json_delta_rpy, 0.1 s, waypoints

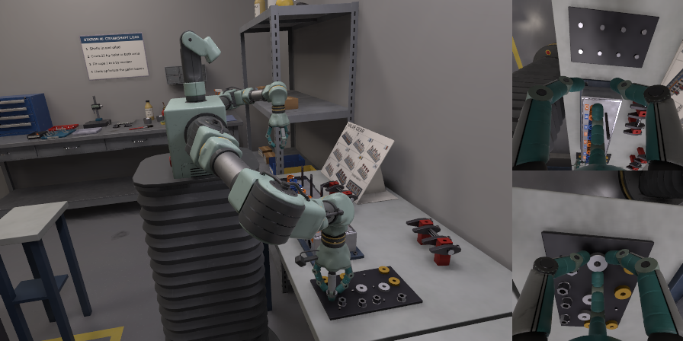R 321 -395 23, 0 0 -100, 42 91 0, 24, tips 0 -20 146, 17 10 146, -17 10 146. L 377 358 224, 0 0 -100, 82 57 0, 41, tips 0 28 146, 25 -14 146, -25 -14 147. Base. Camera 34 -1056 625, 15 93 -34, 98 -18 -6

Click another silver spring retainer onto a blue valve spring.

{"right": {"position": {"x": 0.1, "y": -0.5, "z": -0.1}, "grip": 0.05, "thumb": {"thumb_x": 0.0, "thumb_y": 15.4, "thumb_z": -6.5}, "index": {"index_x": -16.9, "index_y": -10.4, "index_z": -9.5}, "middle": {"middle_x": 15.0, "middle_y": -8.9, "middle_z": -8.4}}, "left": {"position": {"x": -0.1, "y": -0.1, "z": 0.2}, "rotation": {"roll": 0.0, "pitch": 0.0, "yaw": -0.4}, "grip": 0.28, "thumb": {"thumb_x": 0.0, "thumb_y": -0.7, "thumb_z": 0.0}, "index": {"index_x": -0.4, "index_y": 0.1, "index_z": -0.1}, "middle": {"middle_x": 0.5, "middle_y": 0.2, "middle_z": -0.9}}, "base": {"forward": 0.0, "left": 0.1, "turn_left": 0.0}}
